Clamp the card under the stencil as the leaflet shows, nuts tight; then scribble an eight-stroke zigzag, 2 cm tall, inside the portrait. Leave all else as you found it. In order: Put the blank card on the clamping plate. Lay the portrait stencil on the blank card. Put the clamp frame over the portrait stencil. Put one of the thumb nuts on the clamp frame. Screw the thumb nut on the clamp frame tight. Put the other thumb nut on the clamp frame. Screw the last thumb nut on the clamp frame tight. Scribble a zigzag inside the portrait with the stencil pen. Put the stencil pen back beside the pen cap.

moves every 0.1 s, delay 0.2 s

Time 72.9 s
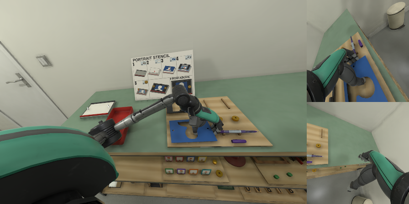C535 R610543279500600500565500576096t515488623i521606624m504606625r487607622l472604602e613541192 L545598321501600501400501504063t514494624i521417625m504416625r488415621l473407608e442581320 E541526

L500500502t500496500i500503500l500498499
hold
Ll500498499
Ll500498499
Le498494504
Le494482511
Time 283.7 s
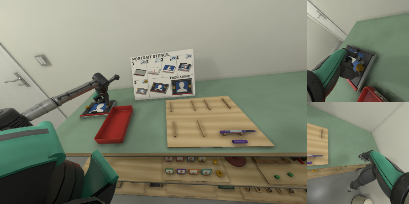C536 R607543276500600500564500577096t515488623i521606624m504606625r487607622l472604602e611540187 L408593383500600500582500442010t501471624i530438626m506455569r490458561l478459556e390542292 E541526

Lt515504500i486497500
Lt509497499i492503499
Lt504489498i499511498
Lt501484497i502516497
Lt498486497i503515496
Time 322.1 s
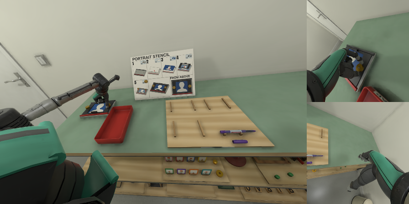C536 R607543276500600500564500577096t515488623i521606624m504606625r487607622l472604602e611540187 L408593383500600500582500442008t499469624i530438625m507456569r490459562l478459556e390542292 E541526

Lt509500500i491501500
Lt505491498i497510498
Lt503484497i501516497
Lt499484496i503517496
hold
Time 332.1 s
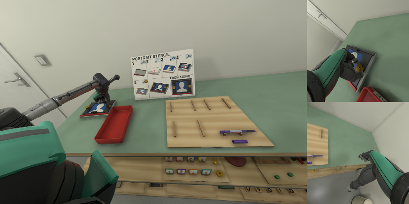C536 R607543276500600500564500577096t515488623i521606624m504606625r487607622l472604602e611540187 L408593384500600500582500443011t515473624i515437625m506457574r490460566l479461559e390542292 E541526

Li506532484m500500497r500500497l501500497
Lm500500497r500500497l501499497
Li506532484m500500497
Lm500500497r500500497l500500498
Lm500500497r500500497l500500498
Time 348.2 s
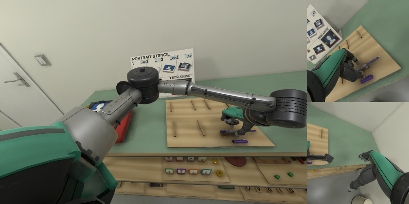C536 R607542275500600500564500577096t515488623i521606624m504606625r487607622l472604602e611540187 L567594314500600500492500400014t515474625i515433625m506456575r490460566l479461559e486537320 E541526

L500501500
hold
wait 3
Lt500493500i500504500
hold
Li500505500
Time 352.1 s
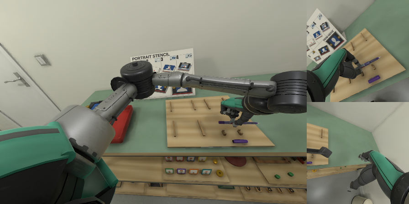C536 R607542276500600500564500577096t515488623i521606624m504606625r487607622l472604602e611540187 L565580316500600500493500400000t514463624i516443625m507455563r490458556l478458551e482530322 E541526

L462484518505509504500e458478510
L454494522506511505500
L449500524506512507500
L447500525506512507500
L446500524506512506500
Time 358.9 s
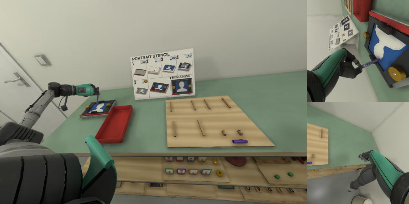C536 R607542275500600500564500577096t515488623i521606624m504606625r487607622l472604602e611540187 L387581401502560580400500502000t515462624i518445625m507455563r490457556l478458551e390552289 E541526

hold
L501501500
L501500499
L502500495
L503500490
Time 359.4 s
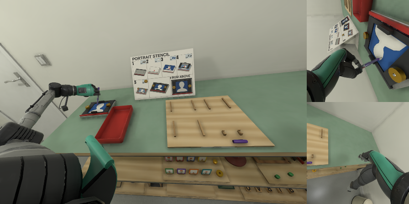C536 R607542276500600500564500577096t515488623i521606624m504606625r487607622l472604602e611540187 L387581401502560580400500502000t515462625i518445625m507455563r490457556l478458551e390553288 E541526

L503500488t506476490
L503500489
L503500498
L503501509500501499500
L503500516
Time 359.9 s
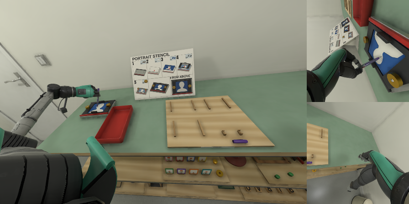C536 R607542275500600500564500577096t515488623i521606624m504606625r487607622l472604602e611540187 L389581398501560580400500502000t516463625i518444625m507455563r490457556l478458551e388555283 E541526

L503500515500500500500
L502500503
L501499491
L501499484
L501499486
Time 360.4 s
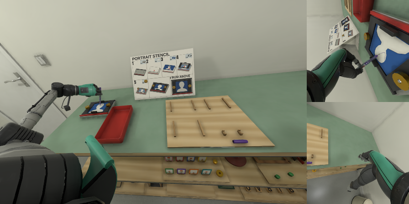C536 R607542275500600500564500577096t515488623i521606624m504606625r487607622l472604602e611540187 L390582400502560580400500502000t517464625i518443625m507455563r490457556l478458551e389553286 E541526

L502500497
L503500508
L504500515
L502499514
L501498504
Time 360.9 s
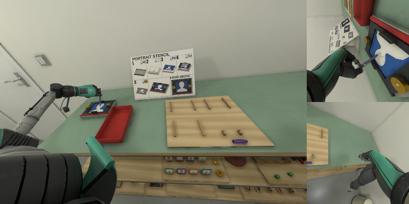C536 R607542276500600500564500577096t515488623i521606624m504606625r487607622l472604602e611540187 L391582400502560580400500503000t518464625i518443625m507455563r490457556l478458551e389554286 E541526

L501499492
L502500484
L502501485
L502501496t502475490
L502501508
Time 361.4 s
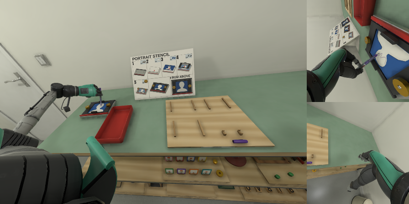C536 R607542275500600500564500577096t515488623i521606624m504606625r487607622l472604602e611540187 L392582397502560580400500502000t518464625i517443625m507455563r490457556l478458551e387555283 E541526

L503500515
L503500514
L502499504
L502499492
L501500484
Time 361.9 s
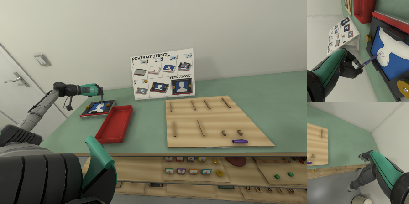C536 R607542276500600500564500577096t515488623i521606624m504606625r487607622l472604602e611540187 L394582401502561580400500503000t517464625i517443625m507455563r490457556l478458551e389553287 E541526

L501500484
L501500495
L502500506
L503500513
L502500513
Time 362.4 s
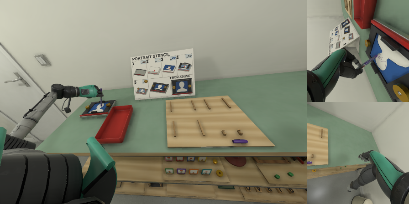C536 R607542276500600500564500577096t515488623i521606624m504606625r487607622l472604602e611540187 L394582399502560580400500503000t517464625i517443625m507455563r490457556l478458551e388555283 E541526

L501500508
L501499503
L500496500
L501492499
L501489500
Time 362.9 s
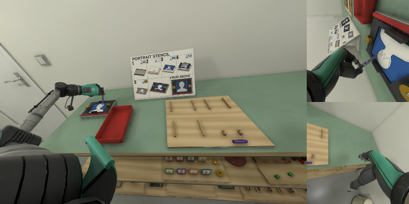C536 R607542275500600500564500577096t515488623i521606624m504606625r487607622l472604602e611540187 L395581402502560580400500503000t517464625i517443625m507455563r490457556l478458551e389553286 E541526

L500488500
L500491501
L500497500
hold
hold
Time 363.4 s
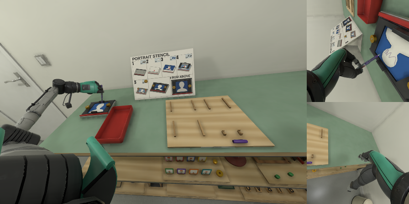C536 R607542275500600500564500577096t515488623i521606624m504606625r487607622l472604602e611540187 L395577402502560580400500503000t517464625i517443625m507455563r490457556l478458551e389552287 E541526

hold
L515499493498497498500e497508488
L530498485496493497500
L543497478495490496500
L547498474495489495500
L550498474494489494500
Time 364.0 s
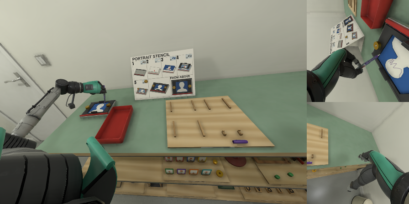C536 R607543275500600500564500577096t515488623i521606624m504606625r487607622l472604602e611540187 L405578397497564577400503494000t516464625i518443625m507455563r490457556l478458551e386555279 E541526

L550499475494489494500
L551499475494489494500t510475490e494489485
L552500474494489493500
L553498473493488493500
L553497473493488493500e498485501
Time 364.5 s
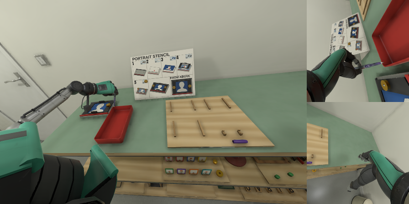C536 R607543276500600500564500577096t515488623i521606624m504606625r487607622l472604602e611540187 L430577384489572569404511474000t515464625i518443625m507455563r490457556l478458551e382550269 E541526

L552497473493489494500e501494508
L551498474494489494500e503501513
L551500475494488494500e505502520
L552501476494488494500e508502529
L552499475493488494500t502474489
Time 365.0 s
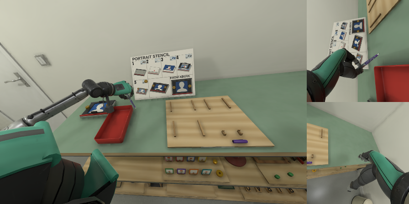C536 R607543276500600500564500577096t515488623i521606624m504606625r487607622l472604602e611540187 L456577370484580558413516454000t518464625i517443625m507455563r490457556l478458551e383547273 E541526

L551499473493488494500
L550499473493487494500
L550499474494487494500
L551498476494488494500
L551499477493488494500
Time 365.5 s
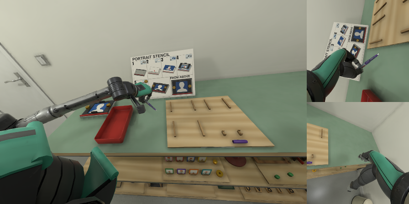C536 R607543276500600500564500577096t515488623i521606624m504606625r487607622l472604602e611540187 L482577357482588545427518435000t518464625i517443625m507455563r490457556l478458551e391543294 E541526

L551498477493488494500
L550499476493488495500
L551498475494488495500e560477541
L551498474494488495500e564478534
L552497475494488494500e566480526
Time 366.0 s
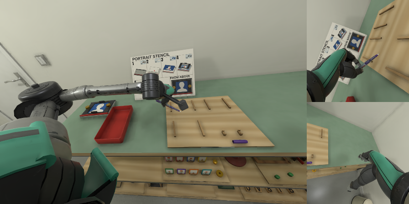C536 R607542276500600500564500577096t515488623i521606624m504606625r487607622l472604602e611540187 L507577345483594530444516419000t518464625i517443625m507455563r490457556l478458551e416533318 E541526

L553498474493489494500e566485519
L552498474493489494500e566487512
L549499473494488494500e563493507
L549498475494488494500t501475490e562495501
L549498476494489494500e558498497
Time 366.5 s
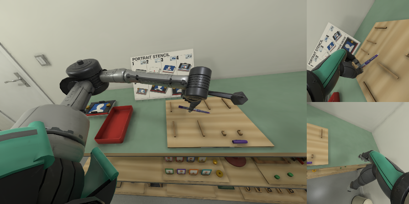C536 R607543275500600500564500577096t515488623i521606624m504606625r487607622l472604602e611540187 L534576331487598517463511408000t518464625i517443625m507455563r490457556l478458551e449525327 E541526

L549498476494489494500e555500493
L547500475494489494500e553501489
L542503478494488494500
L535508482494489494500
L527518487496493496500t502476489
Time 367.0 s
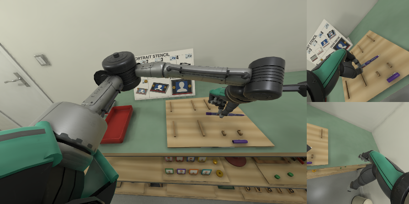C536 R607542275500600500564500577096t515488623i521606624m504606625r487607622l472604602e611540187 L558576319495600504484504401000t516461624i518446625m507455563r490457556l478458551e476525323 E541526

L519527491t502479491i502517492
L499498500500500500500t499501501i498496502m500501511r500503510l501503509
L492485504t500499501i499499502
Lt500499501i499501501r500502509
Lt500497499
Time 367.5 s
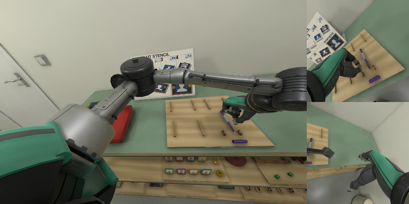C536 R607542276500600500564500577096t515488623i521606624m504606625r487607622l472604602e611539187 L564579316498600501490501400000t515459624i517446625m507456571r490460563l479461557e482528321 E541526

Lt501487495i502512495m500500499r500500499l500500499
Lt502480493i504519492m500500497r500500498
Lt502484494i502513495l500500498
Lt501502501i500493502r500500498
Lt500525504i498468503m500500501r500499500
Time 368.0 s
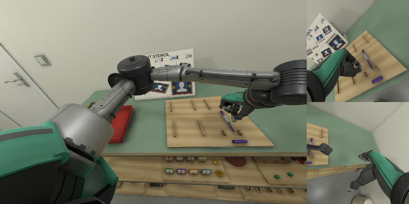C536 R607543276500600500564500577096t515488623i521606624m504606625r487607622l472604602e611540187 L564579316498600501490500401000t514457624i516448625m507456571r490460564l479461558e482528322 E541526

Lt498545501i498453499m500500503r500500501l500500501
Lt501549498i500460498r500500502
Lr500500502l500500502
Lt502518496i501488497
Li500494498
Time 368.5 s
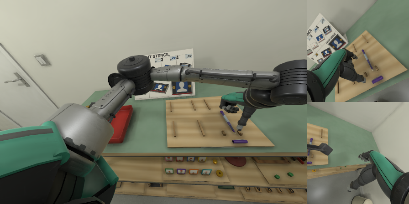C536 R607542276500600500564500577096t515488623i521606624m504606625r487607622l472604602e611540187 L564579316498600501490500401065t515508624i516400626m507456574r490460565l478461559e482528322 E541526

hold
hold
L500501502500508500500t500491501i500505501
L501502504500515500500t500489501i500511501
L502502507500519500500t500486501i500515500e484498506
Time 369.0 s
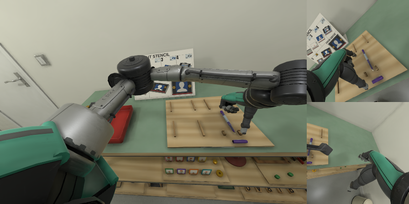C536 R607543276500600500564500577096t515488623i521606624m504606625r487607622l472604602e611540187 L564579316498600501486500401070t515511623i515396624m507456574r490460566l478461560e482528322 E541526

L502502506500519499500t500489497i500514494
L502502507499519499500t500489491i500513486
L502503506499519500500t500487483i500512484
L503502507500519500500i501510488
L503503506500520499500t500490490i501510495
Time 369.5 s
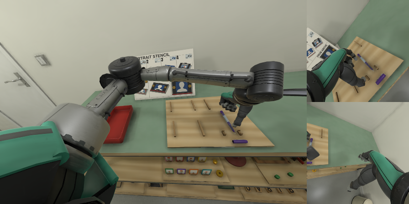C536 R607543276500600500564500577096t515488623i521606624m504606625r487607622l472604602e611540187 L565581320498600501455500411036t516489616i516420613m507456574r490460566l478461560e473529325 E541526

L503503506499520499500t501489496i501510499
L502503506499519499500t502490499i501505500e483503504
L502502506500519499500t501492499i500505500e486501503
L502502506500519499500t500502499i501502499
L502503507500519500500t499498498i501508497m500500498r500500498l501500498
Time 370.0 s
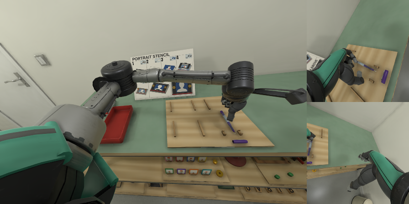C536 R607543276500600500564500577096t515488623i521606624m504606625r487607622l472604602e611540187 L567582323499600501427500431016t517475607i517432608m507456574r490460566l478461560e466530327 E541526

L503503507499519500500t500503500i500501500m499500500r500500501l501500500
L502502507499519500500t501498501r500500501
L502502507499519499500t501500501i500500501m500500501r500500501l500500501
L502503506500519499500t500492498i501507497m500500499r500500498l500500498
L503503506500519499500t500498500i500500501m500500501r500501500l500501500
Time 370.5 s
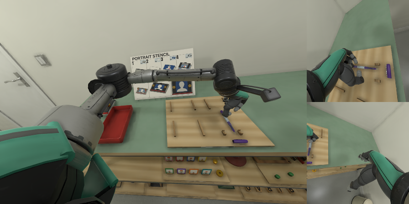C536 R607542275500600500564500577096t515488623i521606624m504606625r487607622l472604602e611540187 L568584326499600500407500462013t517474606i518435607m506456574r490460566l479461560e461533328 E541526

L502502505500519500500r500500501l500500501e498503500
L502502505499519500500r500500501l500500501e500503500
L501502504499519500500
L501504504500519499500i500499500
L502507505500517499500
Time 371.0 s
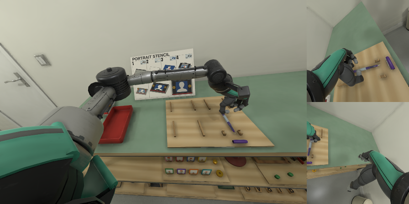C536 R607543275500600500564500577096t515488623i521606624m504606625r487607622l472604602e611540187 L569585329500600500400500491012t517472606i518435608m506456575r490460566l479461560e460536328 E541526

L503511506500514500500
L503516505
L502519503500503500500
L501516501
L500508500
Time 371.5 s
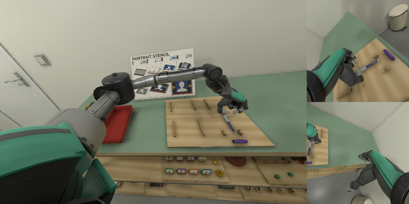C536 R607542275500600500564500577096t515488623i521606624m504606625r487607622l472604602e611540187 L570591331500600500401500511012t517472606i518434608m506456575r490460566l479461560e463541328 E541526

L500502500
hold
L500500501
hold
hold
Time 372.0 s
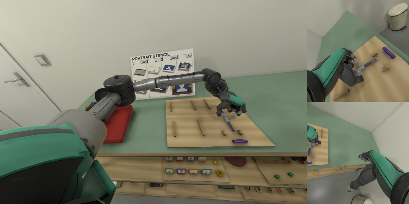C536 R607542275500600500564500577096t515488623i521606624m504606625r487607622l472604602e611540187 L570594331500600500401500511012t517472606i518434608m506456575r490460566l479461560e463542328 E541526

hold
L500504498
L501508498
L500512498
L500511500e501501500
L499511500
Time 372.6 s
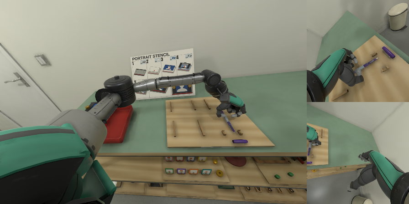C536 R607542276500600500564500577096t515488623i521606624m504606625r487607622l472604602e611540187 L571596331500600500401500511012t517472606i518434608m506456575r490460566l479461560e463543327 E541526

L499508500
L499505499
hold
L500500500
hold
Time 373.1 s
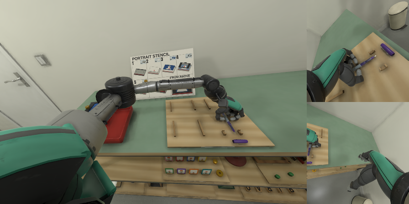C536 R607542275500600500564500577096t515488623i521606624m504606625r487607622l472604602e611540187 L570600331500600500401500511012t517472606i518434608m506456575r490460566l479461560e463544327 E541526

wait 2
L500500500
L500501500
hold
L500501500
L500501500
hold
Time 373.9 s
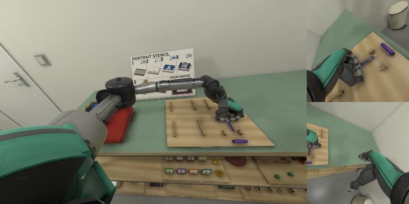C536 R607542275500600500564500577096t515488623i521606624m504606625r487607622l472604602e611540187 L570601331500600500401500511012t517472606i518434608m506456575r490460566l479461560e463544327 E541526

hold
L499500499
hold
hold
hold
L500500500
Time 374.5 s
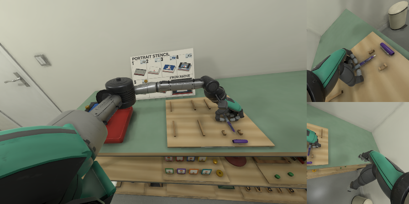C536 R607542275500600500564500577096t515488623i521606624m504606625r487607622l472604602e611540187 L570601331500600500401500511012t517472606i518434608m506456575r490460566l479461560e463544327 E541526

L500501500
hold
L500501500
L500501500
L500502500
hold
Li499500500
hold
hold
Lt500495500i500504501
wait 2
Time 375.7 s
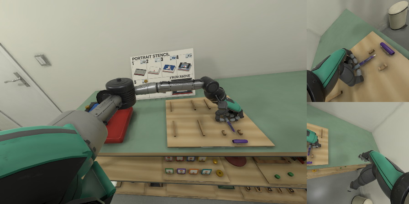C536 R607542275500600500564500577096t515488623i521606624m504606625r487607622l472604602e611540187 L570602331500600500401500511012t517472606i518435607m506456575r490460566l479461560e463545327 E541526

Li500505500
L499501500t500498500
Li500505500
Lt500497500i500505500
Lt500497500i500502500
